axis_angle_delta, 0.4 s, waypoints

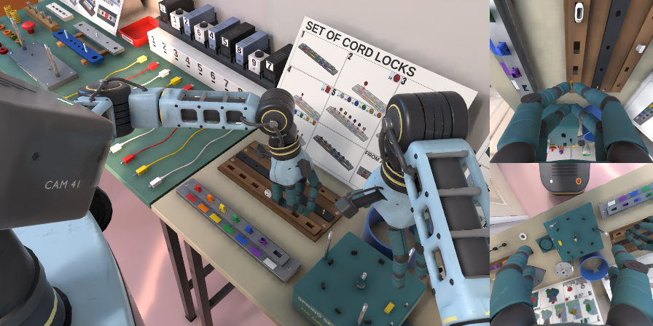R 471 56 249, 0 0 -100, 0 100 0, 112, tips 19 -66 131, 19 66 131, -19 66 131, -19 -66 131. L 470 270 71, 14 -31 -94, 93 38 1, 1, tips 18 9 131, 19 -9 131, -19 -7 131, -19 7 131. Base. Camera 158 -196 791, 26 63 -73, 92 -40 -2

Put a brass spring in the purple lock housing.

right position: 0.0 0.0 0.0
left position: -8.5 -3.4 0.0; rotation: -0.58 0.73 -0.38 0.7; gripper: 0.0; thumb: 0.0 -0.3 -0.1; index: 0.0 0.5 -0.2; middle: 0.0 0.3 -0.1; ring: 0.0 -0.2 -0.1
base: 0.0 0.0 0.0
